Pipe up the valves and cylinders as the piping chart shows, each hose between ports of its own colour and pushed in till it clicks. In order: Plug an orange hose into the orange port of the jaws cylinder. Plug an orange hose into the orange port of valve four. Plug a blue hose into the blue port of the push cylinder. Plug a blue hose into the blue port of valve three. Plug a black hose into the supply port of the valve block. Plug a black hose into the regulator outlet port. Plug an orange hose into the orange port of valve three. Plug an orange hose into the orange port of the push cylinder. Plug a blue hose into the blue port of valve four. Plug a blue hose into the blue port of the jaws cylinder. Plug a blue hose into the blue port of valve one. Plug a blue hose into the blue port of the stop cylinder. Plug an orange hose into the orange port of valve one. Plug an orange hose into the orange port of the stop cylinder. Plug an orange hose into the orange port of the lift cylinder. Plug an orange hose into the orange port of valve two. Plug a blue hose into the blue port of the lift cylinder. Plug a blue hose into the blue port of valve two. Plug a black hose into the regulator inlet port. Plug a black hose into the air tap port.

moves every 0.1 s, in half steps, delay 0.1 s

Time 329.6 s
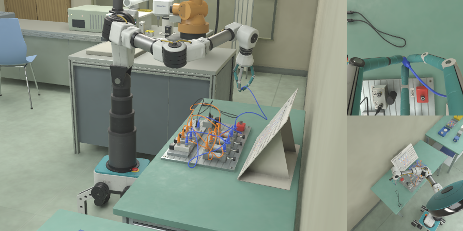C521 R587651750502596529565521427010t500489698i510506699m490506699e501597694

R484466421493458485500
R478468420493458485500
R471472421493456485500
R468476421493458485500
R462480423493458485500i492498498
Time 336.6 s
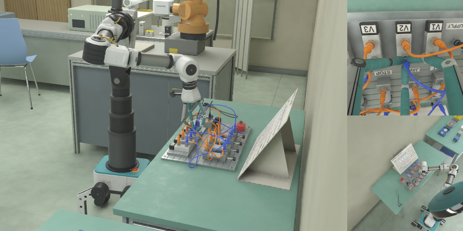C521 R526678677514599510574483565006t500493697i509505698m491505699e426589662

R500496503t500508497i485491493m516491493
R500494503t500497501i498499499m503499499
Rt500492502i505503501m495503501
R500492503t500492502i505504501m494504501
R500488503t500494502i505504501
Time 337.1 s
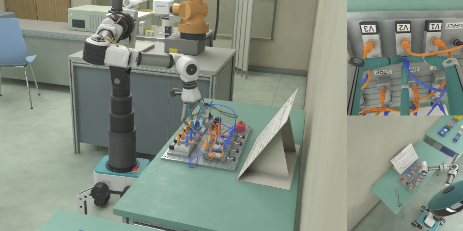C521 R527677677514599510574483565017t500485699i512507699m487507699e426589662

R498474504i502501500m498501500
R498460504t500500499
R498440504t500501499
R500424503
R500402503
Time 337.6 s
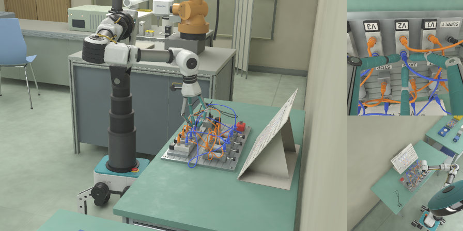C521 R527668678514599510574483565021t500484699i514508699m485508699e425587662

R499384506
R501376517
R504378535501502502500
R512400567502508506500e543498497
R517426596503516510500e566504499
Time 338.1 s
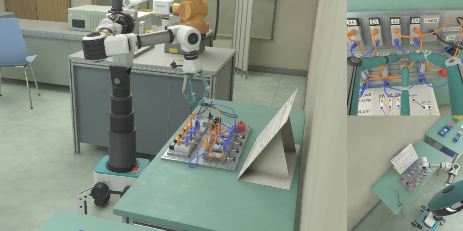C521 R528642683514599510576483563021t500484699i514508699m485508699e428585662

R522458618501522514500e582510501
R523480627502524516500
R523492629502526516500
R523496629504526515500
R524498631501526514500
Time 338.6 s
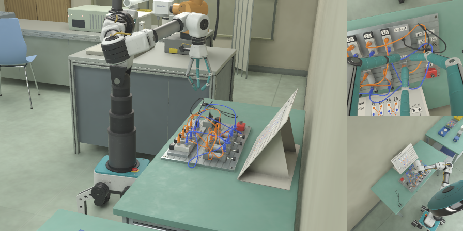C521 R532637710504599510587491548021t500484699i514508699m485508699e450588664

R523498632501524514500
R523498632501524514500e608508537
R521498631501524514500e605504542
R523496629500526513500e605502550
R524498631500526513500e600490553
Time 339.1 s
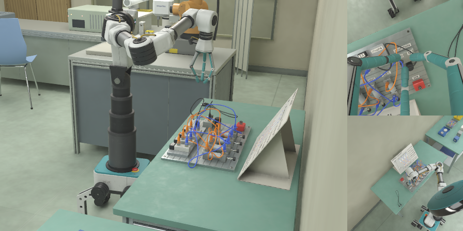C521 R537637739495599510595502530021t500484699i514508699m485508699e476590673

R524498631498526514500e601476560
R524498631498524514500e595476565
R521498631498524514500
R521498631498524514500
R521498631497524512500
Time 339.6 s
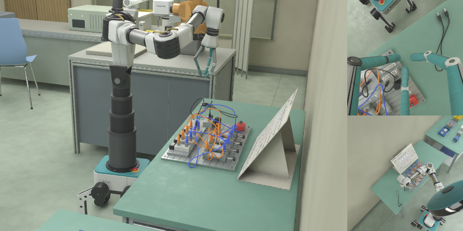C521 R542637768486598510599513511021t500484699i514508699m485508699e499586690

R521500631497524512500
R523502629497526512500
R522510628496526514500
R520536616496524514500
R518564600496524514500
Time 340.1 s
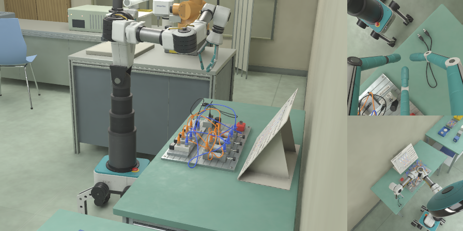C521 R547640796476597510597524491021t500484699i514508699m485508699e516586713

R513594569494524512500e526544559
R507614541494524512500e512554534
R502624516496522511500
R499628506495518509500
R500628503497512505500
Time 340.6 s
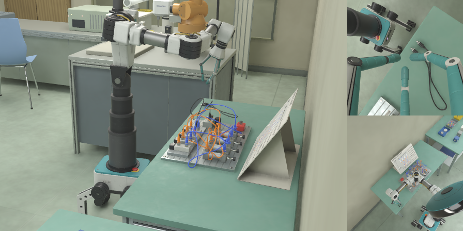C521 R548664805468594510590533474021t500484699i514508699m485508699e519598722

R498624504
R498604501
R498578501
R498542501
R497518502
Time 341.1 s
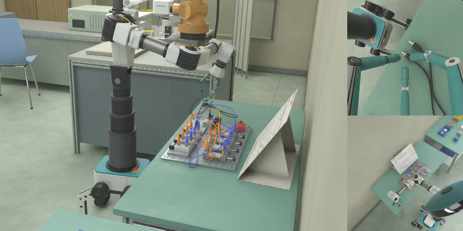C521 R548686806467594510589534471021t500484699i514508699m485508699e517609724

hold
hold
hold
R501514502500506500500i499500500m502499500
R501528502500512500500t500503499i495497498m506497498
R498530501t500501500i499499500m502499500e493512495
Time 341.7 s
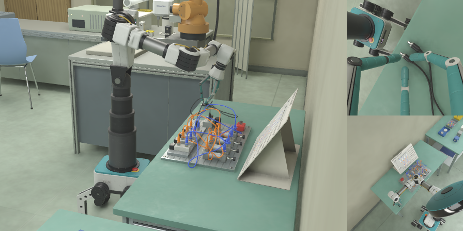C521 R548688806468594511589534470019t500484699i514508699m486508699e517611724

R497518502500506500500t500501500i498499500m502499500
R494508502t500502499i497499499m503498499
R492506503t500499500i500500501m501500500
R492506503t500502500i497498500m504498499
R492504503
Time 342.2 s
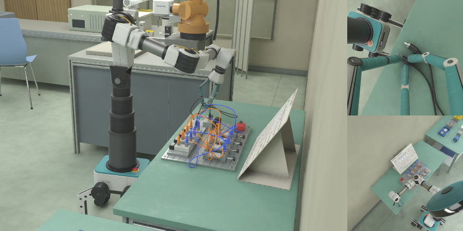C521 R548692806468594512588534466013t500486698i512506699m490506698e516612724

R491504505i497498499
R489504506
R489504506t500501500
R489504506
R491504505
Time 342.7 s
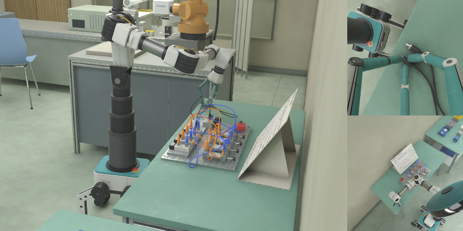C521 R547692806468594512588534466010t500489698i511505699m491505698e516612723

hold
R494496502
R494486502
R495468504
R497454502
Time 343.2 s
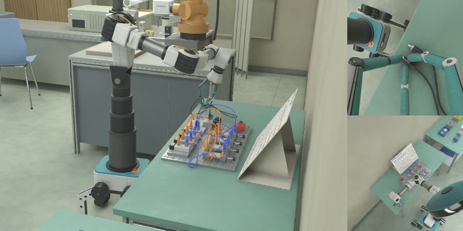C521 R546691806468594512588534466011t500488698i511505699m490505699e516612723

R500460503
hold
hold
hold
R503512500t500501500i496499499m504499499
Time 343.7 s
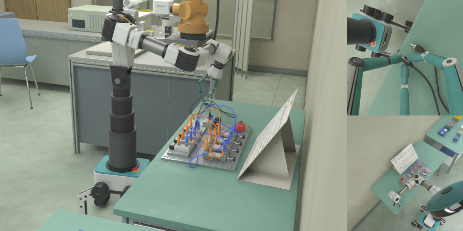C521 R546685807468594512588534466011t500488698i511505699m490505699e517609722

R506528498i495499498m505498498
R508538497
R509538498
R507526499t500498500i498501499m501501499
R503512500t500493501i503504501m495504501
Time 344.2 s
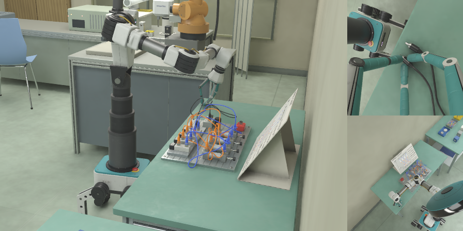C521 R548692806468594512588534466010t500488698i511505698m490504698e516613724

Rt500490501i507506501m492506501
Ri507505501m492506501
Rt500495501i507504501
R497498502t500499501i506504502m495504502
R497484502i506505502m495504502
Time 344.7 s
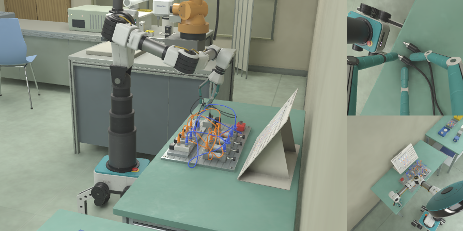C521 R548692806468594512588534466027t500478700i516508698m484509698e516613724

R498468501t500503500i501502502m499502502
R498464501t500503499i498499499m502499499
R498472501t500506498i491494497m509495497
Rt500503500i497498500m503498500
Rt500502500i498499500m502499500
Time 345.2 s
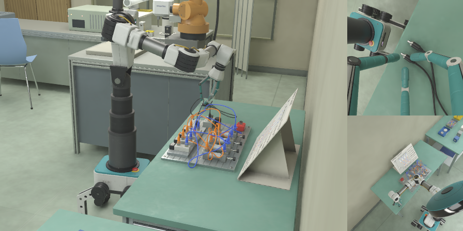C521 R548687806468594512588534466019t500484699i513508698m487508698e517610723

Rt500504499i496497499m504497499
Rt500500501i500500501m500500501
Rt500499501m498501501
R498500501t500500501i501501501m499501501
R502512503t500504498i495497498m505497498e501500504
R504526505t500501500i499499500m501499500
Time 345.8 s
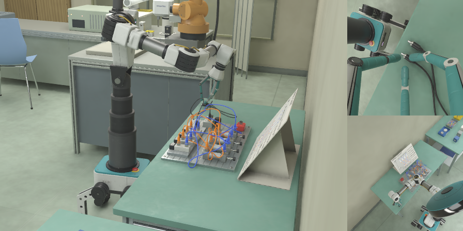C521 R548687806468594512588534466018t500485700i513508700m487508699e517610723

R502526506500498500500
R498518504t500499501m498501501
R495508504
R492506503
R492504503
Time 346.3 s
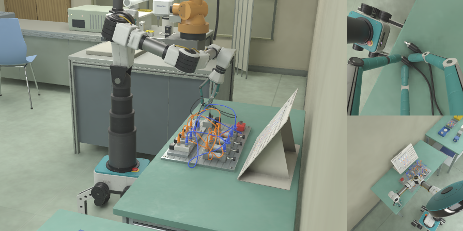C521 R548691806468594512588534467015t500486700i512507700m488507699e516612724

R491504505
R491504505
R491502505i497499500m502499500
R491502505i496498500m504498500
R491502505i496498500
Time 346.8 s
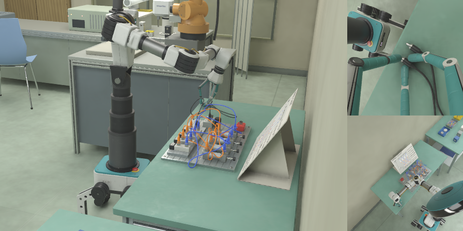C521 R547692807468594512588534467014t500486700i511506699m488506699e516612724

Rt500504499i496498499m504499499
Rt500505498i495498498m505498498
R494494502
R497484502
R498466501t500503500
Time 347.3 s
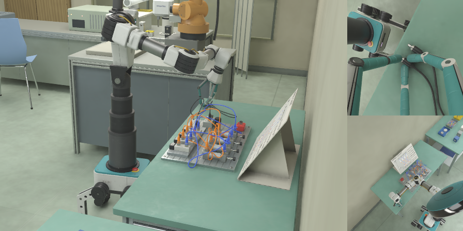C521 R546692807468594512588534467012t500487699i510505699m489506699e516612724

R498452501t500502500
R498460501
hold
hold
hold
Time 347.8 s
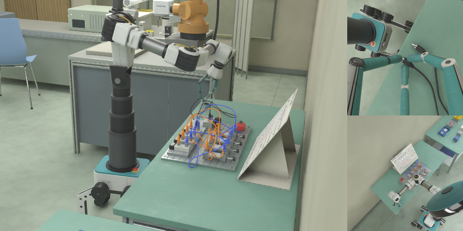C521 R546685807468594512588534467012t500487699i510505699m489506699e517609723

R503512500t500503499i494497498m506498498
R506526501t500504498i493497497
R507538499m507497497
R507538499t500503499i494498498m505498498
R504526499t500501500i498499499m502499499
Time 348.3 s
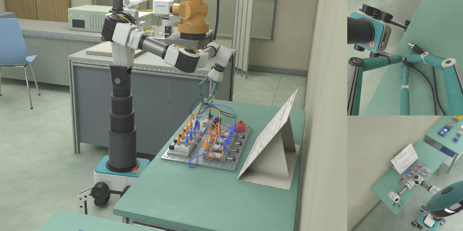C521 R547691807468594512588535467011t500488699i510505699m489506699e516612724

Rt500499500i501500500m499500500
Rt500498500i501501500m499501500
Rt500498500i502501500m498502500
Rt500498500i503502500m498502500
Rt500494501i507505501m494504501
R498500501t500493501i509507501m492506501
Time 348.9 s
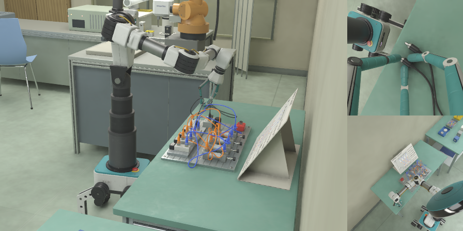C521 R548692806468594512588534467017t500483699i513506698m487506698e516613725

Rt500495500i509507501m491507501
Rt500499500i508507502
R498498501i507506502m494506502
R498484501
R498468501t500503500i501502501m498502501
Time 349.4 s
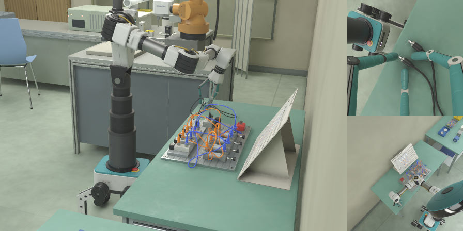C521 R548691806468594512588534467034t500479700i521512700m479513700e516613724

R501466502t500505500i496498500m504498500e506478495
R503472500m505496500
Ri495497500m505497500
Rt500502499i498498499m502499499
Rt500506498i493495497m507496497
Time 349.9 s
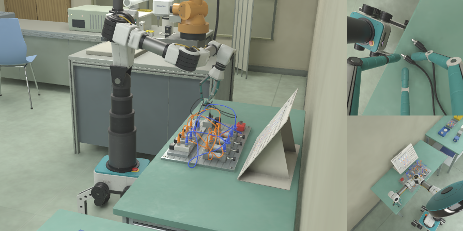C521 R548687806468594512588534467023t500484699i516509700m484510700e517609724

Rt500499500i498499500m502499500
hold
R500500503t500499501i501501501m499500501
R503514500500502500500i498499499m502499499
R507526499500504500500t500504499i495497498m505497498
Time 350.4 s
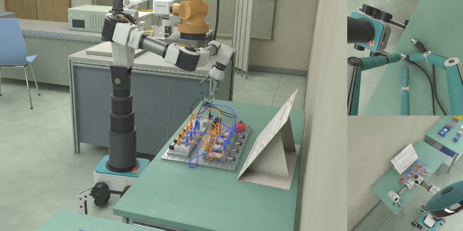C521 R548687806468594512588534467018t500485699i513508699m487508699e517610724

R504526499t500501500i499499500m501499500
R498518501t500503499i497498499m503498499
R494510505t500500501i501500501m499500501
R494506505t500498500i501501501m499501501
R492504503t500497501m498501502
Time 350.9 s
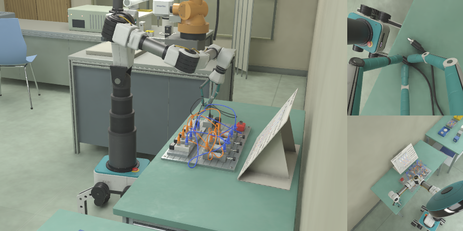C521 R549692806468594513587534465013t500488699i511506699m489506699e517612724

R491506505m499501501
R491504505t500498501
R491504505i498499501m503498500
R491504505i496498500m505497499
R490504503i496497500m505498500
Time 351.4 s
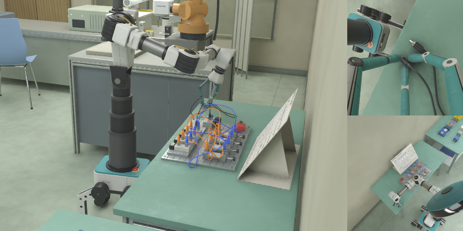C521 R548692807468594513587534466014t500485699i511506700m489506700e516612724

Rt500502500i497498499m503499499
R494502502t500504499i495497498m505497498
R496496501
R497486502
R497466502
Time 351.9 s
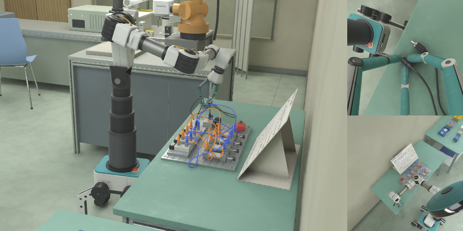C521 R547691807468594513587535465012t500486699i510505700m490505700e516612724

R498452501
R498460501i495498498
Rm506498498
hold
hold
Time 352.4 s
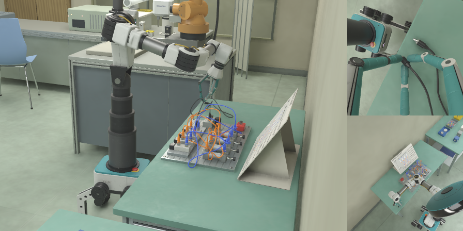C521 R547685807468594513587534465011t500487699i510505699m490505700e517610723

R502474493
R507450479499500498500t500504499i493498498m507497497
R513426459497498490500
R517418441496494482500e487444444
R522430419494492477500
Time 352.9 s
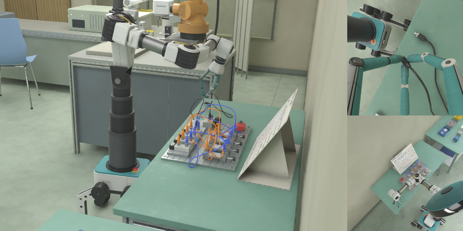C521 R549675800473596511589529466010t500488699i510506699m490505699e516603717

R526452403493492472500i493497497
R528474394491492469500
R531484391491490469500
R530488390491490469500
R530490390489490470500
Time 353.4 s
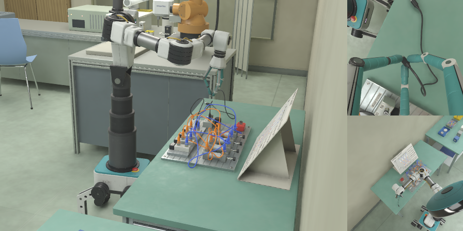C521 R558668776495600505596506472010t500488699i509505699m490505699e506597699

R523494387488490469500
R517498385488490469500e424492423
R501508385488490469500m508498497e410498418
R485514387489492470500e397504418
R461516393491494476500e392504425
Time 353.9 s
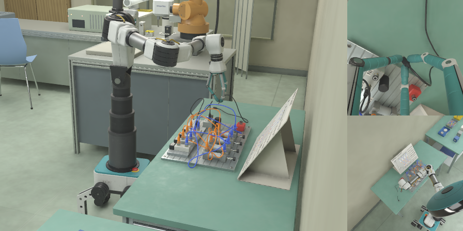C521 R562669750519598497596481479010t500488699i510506699m490505699e489596682

R446512402493496485500
R443508425
R452504449
R472500474i493496498m507496498
hold
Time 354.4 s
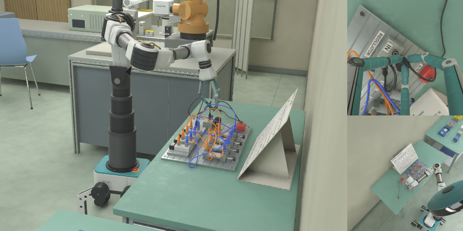C521 R552671733526597495595474482010t500488699i510505699m491505699e470596671

hold
hold
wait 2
R496508501
R493518501
R493520501
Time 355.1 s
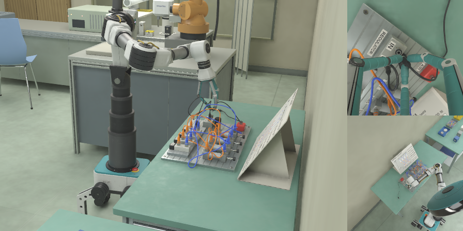C521 R552672733525597495595474482010t500488699i510505699m490505699e470596671

R496516501
hold
hold
hold
R498498501501500504500
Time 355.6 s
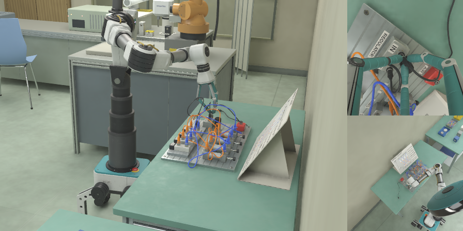C521 R551675733525597495595474482010t500488699i510505699m490505699e469597671

R500498503503500510500
R500498503505500522500
R501498502505500529500
R501500502506500533500t500504499
R501500502506500531500
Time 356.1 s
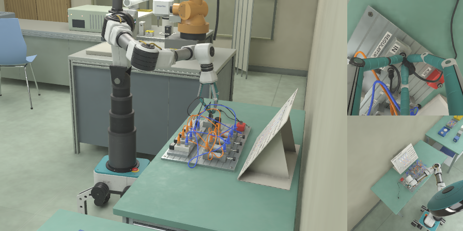C521 R551675733512599498597488481009t500489699i510505699m491505699e475596673

R500500503505500522500i492496497
R498500504m507496497
hold
hold
Rm507496498
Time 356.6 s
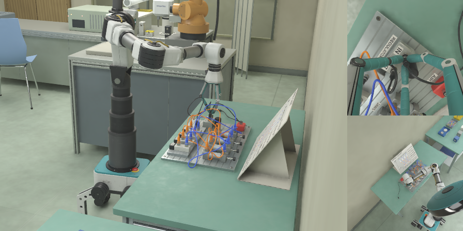C521 R550675733500600500598500481008t500490699i510505699m491505699e479595675

R497500502500500497500t500505498i490495497m509495497
R493500501501500489500t500509496i485492494m515492494
R490500500502500483500t500511496i482491493m517490493
R490504500502500486500
R493508501501500492500m517490493
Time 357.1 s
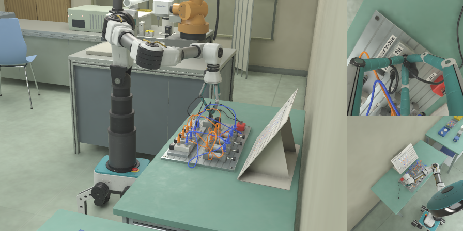C521 R550675733506600501598494481007t500491698i509505699m492505699e475596673

R497514502i482490493
R497516502
R496516501
hold
hold
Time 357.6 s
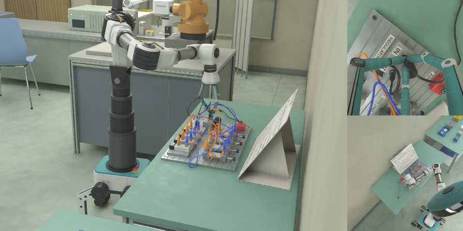C521 R550676733509600502598491481007t500492697i509505699m492506699e474596673

R491510502497500492500e484500492
R488508504493500485500t500514495i476486489m523485489
R488506504493500485500t500515494i474485487m525484488
hold
R494514502
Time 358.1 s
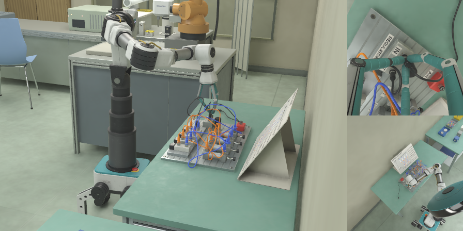C521 R550676733517599499597483481006t500493697i509505699m492506699e471596672

R496518501
R494524502
R494528502
R494528502
hold
